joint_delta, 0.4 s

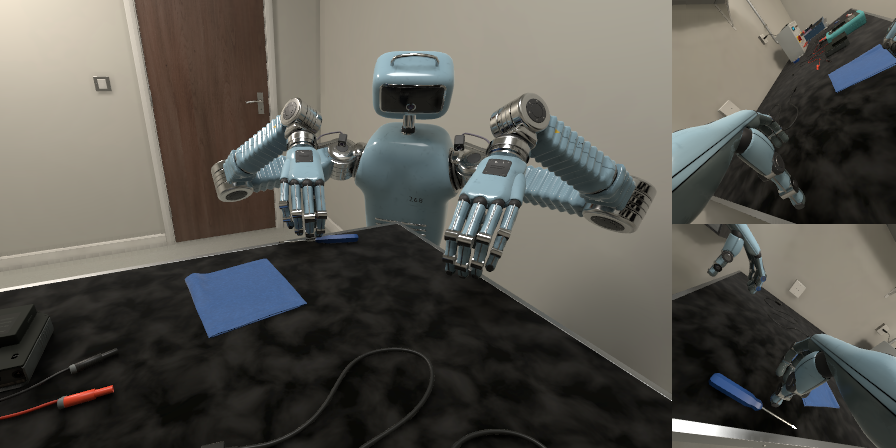R joints 73 64 -13 133 73 -94 46, 521 -99 53, 0 1 -100, 89 45 0, 32, tips 16 65 129, 25 114 127, 7 114 127, -11 114 123, -28 117 106. L joints 73 77 -16 122 73 -89 44, 578 189 75, -1 0 -100, -98 21 1, 92, tips 16 -34 129, 25 -143 128, 6 -143 127, -11 -142 122, -28 -144 106. Torso joints 191. Camera 1134 183 334, -86 -33 -38, -36 93 1

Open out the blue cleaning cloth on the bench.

R543494429449396443591496t501501497i500498500m500499500r500499500l500498500 L561415434452462508469486t500496498i500506500m500508500r500507500l500506500
